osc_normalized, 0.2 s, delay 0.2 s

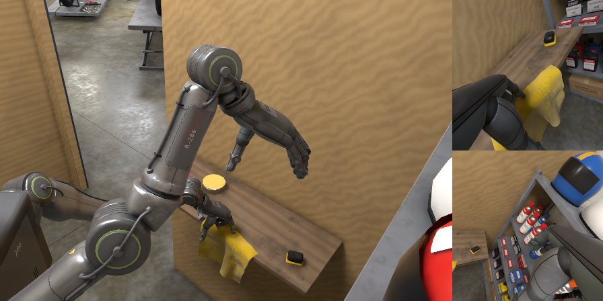R 709 14 630, 0 0 -100, 100 0 0, 114, tips 18 -13 147, 25 124 148, 5 125 149, -15 125 145, -33 123 122. L 667 351 20, -4 -10 -99, -96 -26 7, 75, tips 18 6 148, 17 -121 148, 7 -52 88, -12 -48 79, -26 -47 70. Camera 550 -547 1081, 11 80 -59, 99 -10 6

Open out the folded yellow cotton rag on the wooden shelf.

[-0.005, -0.007, 0.001, 0.000, 0.000, 0.000, -1.00, 0.000, 0.000, 0.000, 0.000, 0.000, 0.000, 0.000, 0.000, 0.000, 0.000, 0.000, 0.000, 0.000, 0.000, 0.000, 0.146, 0.144, 0.004, 0.115, 0.031, -0.007, -0.24, 0.000, 0.000, 0.000, 0.003, 0.011, 0.003, 0.000, 0.000, 0.000, 0.000, 0.000, 0.000, 0.000, 0.000, 0.000]
